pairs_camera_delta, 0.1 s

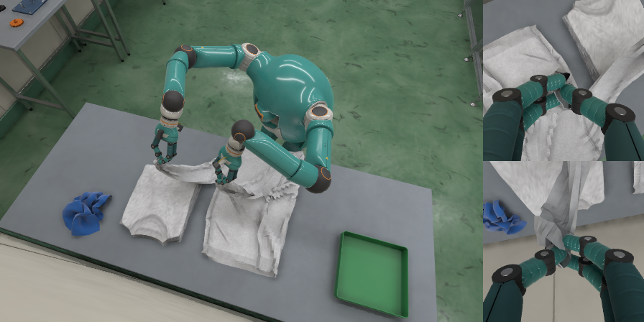R -301 -7 1016, -31 82 47, 86 45 -22, 0, tips 0 -5 143, 12 6 146, -12 5 145. L -76 59 980, -34 64 69, -69 -67 27, 0, tips 0 5 143, 12 -6 145, -12 -7 145. Base. Camera 1218, 1 -47 -88

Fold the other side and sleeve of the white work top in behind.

R: position x=+0 y=+0 z=+0 rotation rx=-0.1 ry=+0.0 rz=-0.1 thumb thumb_x=+0 thumb_y=+9 thumb_z=-5 index index_x=+0 index_y=-9 index_z=-4 middle middle_x=+0 middle_y=-8 middle_z=-4 | L: position x=+11 y=+3 z=+3 rotation rx=+3.3 ry=-4.3 rz=-7.3 thumb thumb_x=+0 thumb_y=-8 thumb_z=-4 index index_x=+0 index_y=+8 index_z=-3 middle middle_x=+0 middle_y=+9 middle_z=-4 | base forward=+0 left=+0 turn_left=+0.0
